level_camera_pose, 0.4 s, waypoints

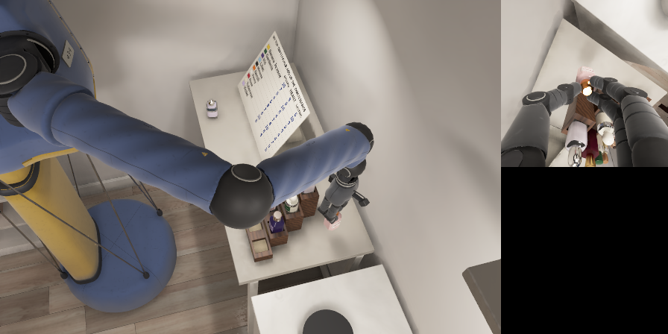R 276 1285 696, 0 100 1, -74 1 -67, 11, tips 0 -17 176, 15 18 178, -15 15 177. Base. Camera 1456, 1 83 55, 100 -1 0
R569821424500600501426501433011t500500500i500500500m500500500 B500500500

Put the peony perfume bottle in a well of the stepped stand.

R559820416500600500411500455004t500502499i500497500m500499499
